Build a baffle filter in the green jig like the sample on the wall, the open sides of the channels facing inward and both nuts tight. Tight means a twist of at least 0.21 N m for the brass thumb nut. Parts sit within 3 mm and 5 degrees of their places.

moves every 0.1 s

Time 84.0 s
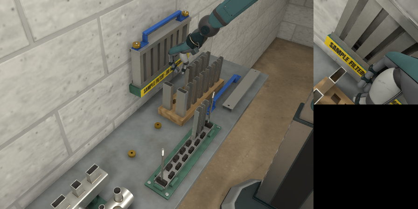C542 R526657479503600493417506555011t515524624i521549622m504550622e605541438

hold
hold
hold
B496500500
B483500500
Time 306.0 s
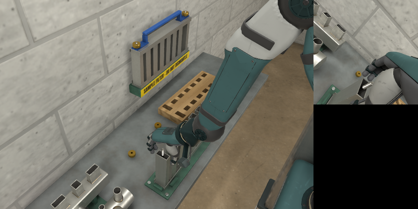C542 R509663377498600505421495561059t515510624i521584626m504584625e558528341

R500476499
R497481496499500499500
R493488492497499499500
R490497488497498498500
R489504487497498498500
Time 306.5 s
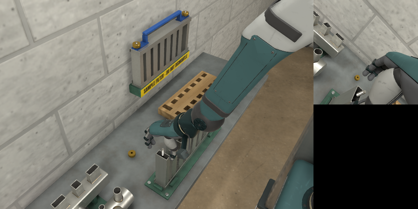C542 R507655374499600502420498560061t515509624i521584626m504584625e564524335

R493505491
R497502495499500500500
hold
R500500499
hold
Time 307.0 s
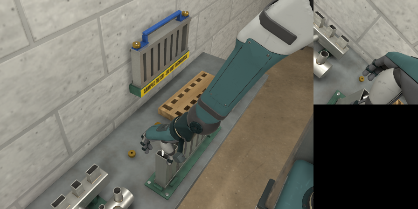C542 R505656371500600500419500559061t515509624i521584626m504584625e562524335

B497500500
B491500500
B484500499
B478500498
B471500498
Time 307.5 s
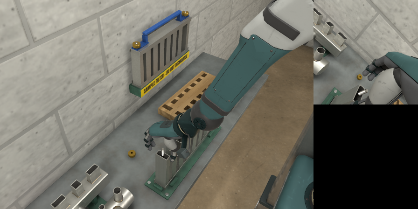C542 R508656374500600500419500558061t515509624i521584626m504584625e565524339

B465500498
B459500497
B454500497
B449500498
B444500499
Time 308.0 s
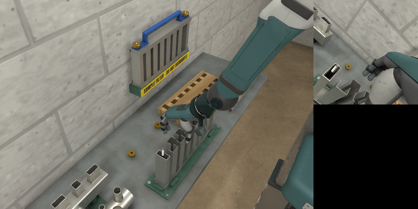C542 R521656393500600500419500559061t515509624i521584626m504584625e578524357

B439501499
B435501499
B432500501
B429500502
B426500500
